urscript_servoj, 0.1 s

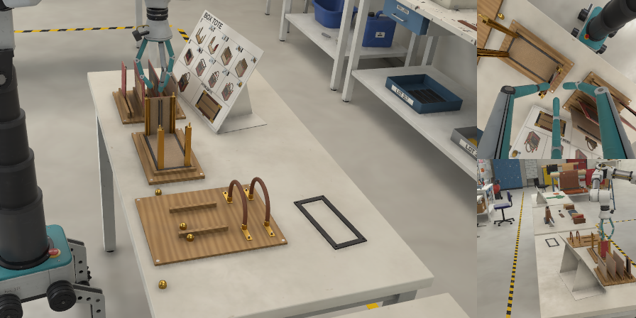R joints 110 43 -123 112 -84 70 157, 430 -151 172, 0 -4 -100, 5 100 -4, 32, tips 0 -23 200, 19 11 199, -20 11 200. Torso joints 480. Base. Camera -89 -1647 909, 41 75 -53, 90 -43 8
servoj([1.9229, 0.7439, -2.1441, 1.9475, -1.4673, 1.2177, 2.7318])
rq_move(208)
set_thumb([0.000, -0.023, 0.200])
set_index([0.019, 0.011, 0.199])
set_middle([-0.020, 0.011, 0.200])
set_torso([0.480])
set_base([0.000, 0.000, 0.0000])

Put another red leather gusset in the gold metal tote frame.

servoj([1.9345, 0.6798, -2.1196, 1.9440, -1.4304, 1.2226, 2.6091])
set_thumb([0.000, -0.023, 0.199])
set_index([0.020, 0.011, 0.200])
set_torso([0.478])
set_base([0.000, 0.000, -0.0001])
